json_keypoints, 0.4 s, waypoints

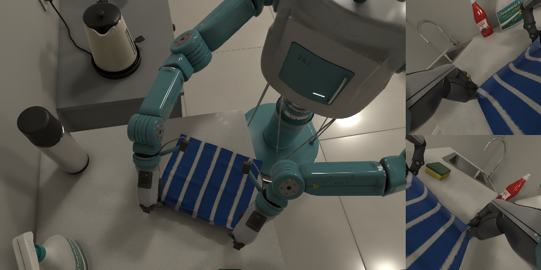R 735 -150 938, 4 17 -99, 92 39 10, 0, tips 14 41 125, 21 49 125, 3 47 125. L 680 59 937, 12 -13 -99, -99 -12 -10, 0, tips 12 -47 124, 22 -50 126, 3 -50 126. Camera 829 36 1749, -37 -23 -90, -58 82 3
{"right": {"points": [730.5, -169.7, 1056.5, 725.7, -153.4, 937.3, 744.0, -145.7, 939.3], "thumb": [14.3, 41.1, 124.6], "index": [21.5, 48.6, 125.1], "middle": [3.4, 47.2, 125.5]}, "left": {"points": [665.6, 74.1, 1054.8, 669.7, 57.9, 935.5, 689.4, 60.3, 937.5], "thumb": [12.2, -46.8, 123.7], "index": [22.4, -50.0, 125.6], "middle": [3.4, -50.5, 125.9]}}

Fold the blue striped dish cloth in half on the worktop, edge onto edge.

{"right": {"points": [738.6, -166.9, 1048.8, 734.1, -150.9, 929.5, 752.4, -143.2, 931.5], "thumb": [20.7, 81.2, 100.8], "index": [17.3, 20.8, 109.8], "middle": [5.8, 33.1, 116.8]}, "left": {"points": [674.4, 77.8, 1047.2, 678.5, 61.4, 928.0, 698.2, 63.8, 930.0], "thumb": [20.6, -83.5, 101.4], "index": [17.8, -21.9, 109.2], "middle": [5.1, -36.6, 116.8]}}
